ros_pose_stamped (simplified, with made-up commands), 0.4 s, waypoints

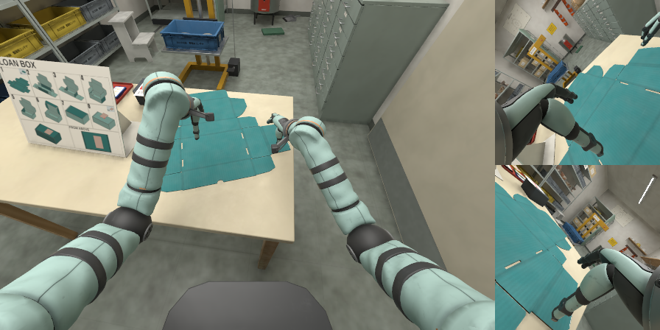R 639 -95 861, 33 10 -94, 90 28 34, 81, tips 13 -10 103, 18 89 104, 3 90 105. L 591 147 949, 10 0 -100, -100 0 -10, 81, tips 13 10 103, 18 -89 104, 3 -90 105. Base. Head 0 45. Camera 154 1 1334, 59 0 -81, 0 -100 0
right_pose: {position: {x: 0.6393, y: -0.0946, z: 0.8612}, orientation: {x: 0.585, y: 0.792, z: 0.140, w: 0.102}}
right_gripper: {position: 0.0806}
right_thumb: {thumb_x: 0.0127, thumb_y: -0.0104, thumb_z: 0.1033}
right_index: {index_x: 0.0178, index_y: 0.0890, index_z: 0.1043}
right_middle: {middle_x: 0.0034, middle_y: 0.0895, middle_z: 0.1052}
left_pose: {position: {x: 0.5913, y: 0.1468, z: 0.9495}, orientation: {x: -0.708, y: 0.705, z: -0.033, w: 0.036}}
left_gripper: {position: 0.0806}
left_thumb: {thumb_x: 0.0127, thumb_y: 0.0103, thumb_z: 0.1033}
left_index: {index_x: 0.0178, index_y: -0.0890, index_z: 0.1043}
left_middle: {middle_x: 0.0034, middle_y: -0.0895, middle_z: 0.1053}
base: {forward: 0.0000, left: 0.0000, turn_left: 0.000}
head: {pan: -0.001, tilt: 0.781}

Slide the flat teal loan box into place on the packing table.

right_pose: {position: {x: 0.6393, y: -0.0954, z: 0.8576}, orientation: {x: 0.581, y: 0.795, z: 0.140, w: 0.101}}
right_thumb: {thumb_x: 0.0126, thumb_y: -0.0102, thumb_z: 0.1033}
right_middle: {middle_x: 0.0034, middle_y: 0.0894, middle_z: 0.1053}
left_pose: {position: {x: 0.6367, y: 0.2203, z: 0.9242}, orientation: {x: -0.701, y: 0.703, z: -0.083, w: 0.082}}
